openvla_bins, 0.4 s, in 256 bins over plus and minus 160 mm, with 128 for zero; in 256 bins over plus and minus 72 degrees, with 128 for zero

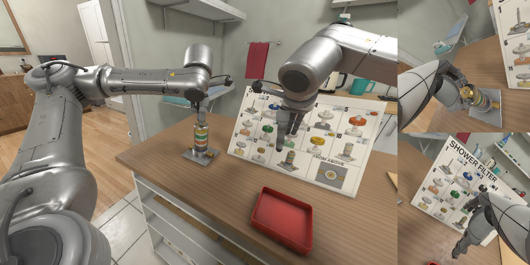R 251 15 471, 0 88 47, 58 -38 72, 104, tips 9 -10 133, 25 112 135, 7 113 135, -11 113 131. L 10 -48 593, 0 88 47, 3 47 -88, 38, tips 14 -24 134, 26 -78 136, 7 -78 135, -11 -43 71. Head 35 28. Camera 1282, 0 -88 -47

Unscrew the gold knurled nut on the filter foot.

128 128 128 128 128 128 255 128 128 128 128 128 128 128 128 128 128 128 128 128 129 128 128 198 166 93 128 128 128 128 128 128 128 128 128 128 128 128 128 128
